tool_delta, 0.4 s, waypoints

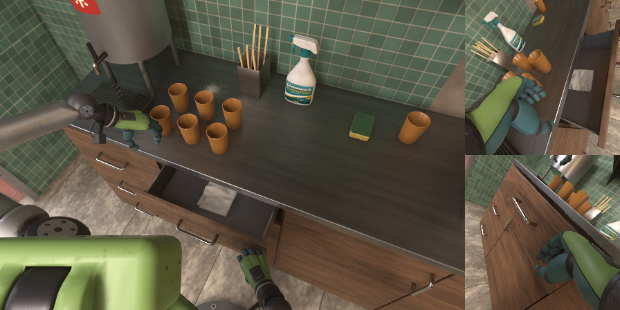R -26 1007 264, -16 90 40, -38 -43 82, 10, tips 15 34 124, 21 59 125, 4 60 125, -13 60 122, -26 62 109. L -316 744 563, -1 100 -1, -93 -1 -36, 50, tips 14 -15 124, 21 -79 126, 4 -79 125, -13 -80 121, -27 -82 109. Camera 1771, -5 82 56, 100 7 0

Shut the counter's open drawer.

R449536519488485526501t500500500i500500500l496501501 L500500500500500500499t500499500i500501500m500501500r500500500l500500500
